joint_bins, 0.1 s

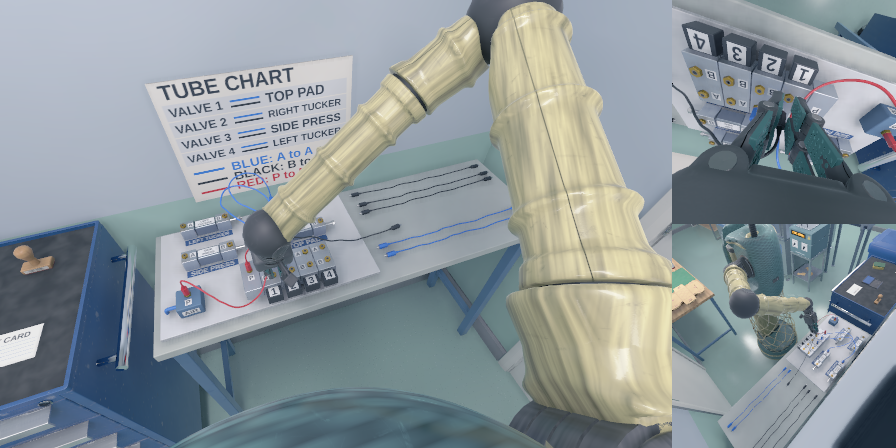R joints 114 23 47 128 -118 -56 110, 608 -24 121, 37 1 -93, -3 100 0, 14. Torso joints 765. Base. Head -18 47. Camera 126 -25 763, 65 -21 -73, -31 -95 0

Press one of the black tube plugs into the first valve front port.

124 127 129 127 125 127 130 1 128 128 128 128 128 128
